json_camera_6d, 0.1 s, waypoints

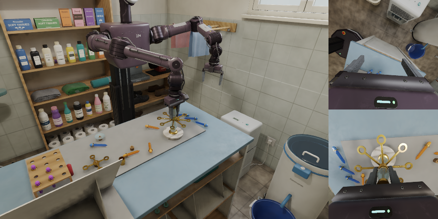R 54 32 1091, -1 87 49, -78 31 -55, 31. L 325 -193 1359, -1 87 49, 85 27 -46, 110. Base. Camera 1521, 1 -87 -49
{"right": {"position": [0.054, 0.032, 1.091], "rotation": [0.631, 0.387, -0.672, -0.776, 0.307, -0.551], "gripper": 0.031}, "left": {"position": [0.325, -0.193, 1.359], "rotation": [0.527, -0.412, 0.743, 0.850, 0.266, -0.455], "gripper": 0.110}, "base": [0.000, 0.000, 0.000]}

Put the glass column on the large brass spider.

{"right": {"position": [0.054, 0.033, 1.093], "rotation": [0.641, 0.384, -0.665, -0.768, 0.311, -0.560], "gripper": 0.045}, "left": {"position": [0.326, -0.193, 1.359], "rotation": [0.526, -0.410, 0.745, 0.850, 0.271, -0.451], "gripper": 0.110}, "base": [0.000, -0.001, 0.000]}
